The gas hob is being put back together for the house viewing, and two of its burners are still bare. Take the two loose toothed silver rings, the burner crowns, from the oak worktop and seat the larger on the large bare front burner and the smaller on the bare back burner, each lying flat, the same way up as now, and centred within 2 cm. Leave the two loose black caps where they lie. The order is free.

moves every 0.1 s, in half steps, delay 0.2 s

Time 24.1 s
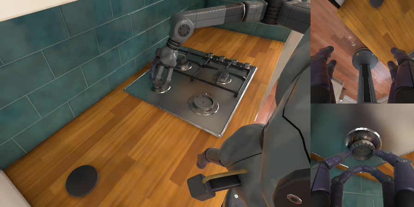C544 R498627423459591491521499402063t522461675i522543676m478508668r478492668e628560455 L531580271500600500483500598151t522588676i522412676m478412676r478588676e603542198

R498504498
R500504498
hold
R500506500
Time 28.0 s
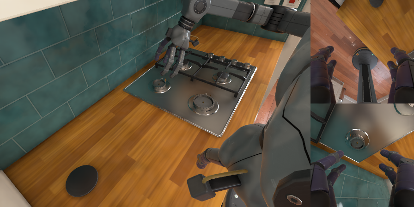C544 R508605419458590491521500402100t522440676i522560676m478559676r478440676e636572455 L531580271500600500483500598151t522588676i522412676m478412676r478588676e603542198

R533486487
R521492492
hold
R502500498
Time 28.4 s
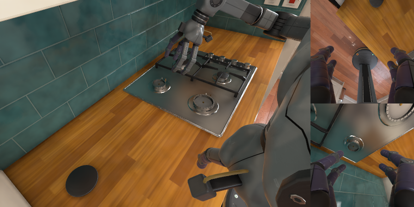C544 R520598415458590491521500402100t522440676i522560676m478560676r478440676e641578454 L531580271500600500483500598151t522588676i522412676m478412676r478588676e603542198

hold
hold
hold
hold
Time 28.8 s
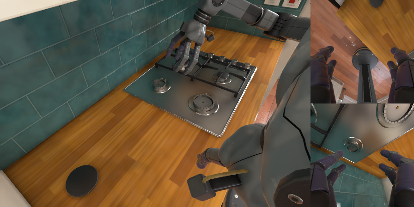C544 R521598414458591491521500402100t522440676i522560676m478560676r478440676e641578454 L531580271500600500483500598151t522588676i522412676m478412676r478588676e603542198

hold
hold
hold
hold
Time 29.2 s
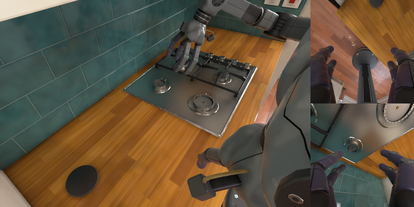C544 R521598414459591491521500402100t522440676i522560676m478560676r478440676e641578454 L531580271500600500483500598151t522588676i522412676m478412676r478588676e603542198

hold
hold
hold
hold
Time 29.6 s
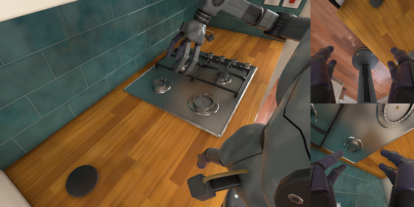C544 R521598414459591491521500402100t522440676i522560676m478560676r478440676e641578454 L531580271500600500483500598151t522588676i522412676m478412676r478588676e603542198

done
